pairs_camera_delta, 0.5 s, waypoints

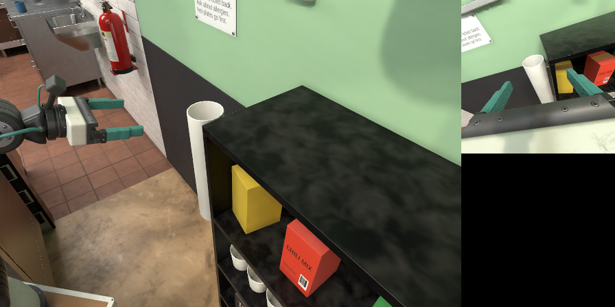R -223 -80 630, 79 -14 59, 55 56 -61, 110. Camera 761, -2 -76 -65

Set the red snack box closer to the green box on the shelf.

position x=+23 y=+10 z=+37 rotation rx=-3.7 ry=-1.8 rz=+2.2
